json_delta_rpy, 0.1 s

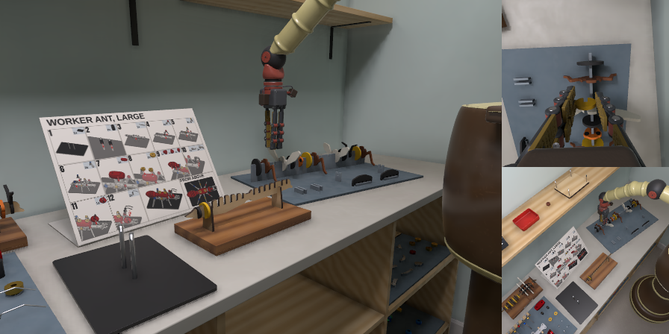R 680 326 142, 0 1 -100, 99 17 0, 34. Base. Camera -431 849 338, 90 -36 -23, -37 -93 0

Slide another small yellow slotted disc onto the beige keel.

{"arm": {"position": {"x": -16.6, "y": 12.3, "z": 0.5}, "rotation": {"roll": 0.1, "pitch": -0.1, "yaw": 0.6}, "grip": 0.23}}
